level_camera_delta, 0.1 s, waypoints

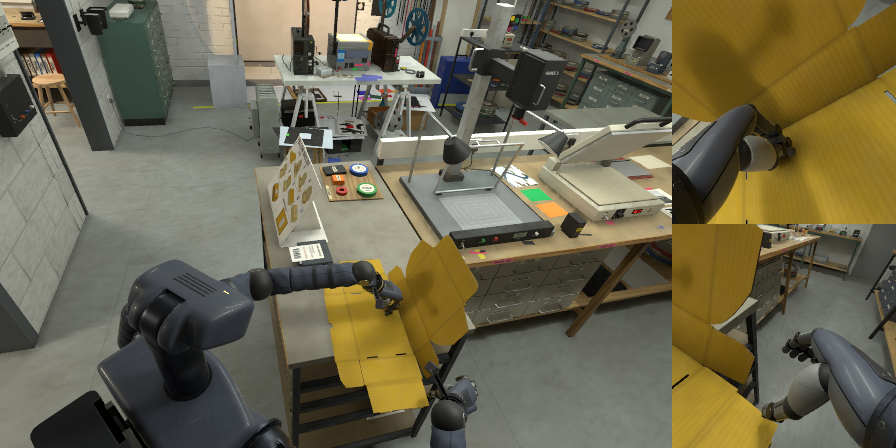R 374 965 502, -11 86 49, 92 -9 37, 80, tips 15 -1 124, 21 94 125, 4 95 125, -12 95 121, -28 96 107. L 244 984 764, 0 100 0, -96 0 -28, 0, tips 16 -58 118, 22 -44 122, 6 -49 124, -12 -45 119, -27 -53 110. Base. Camera 1860, 5 63 77, 100 -8 0

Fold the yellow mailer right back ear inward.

R507503501500499500499t500500500i500500500m500500500r500500500l500500500 L503502499500499500501t505477483i497516491m499510495r500499501l500500500 B500500500
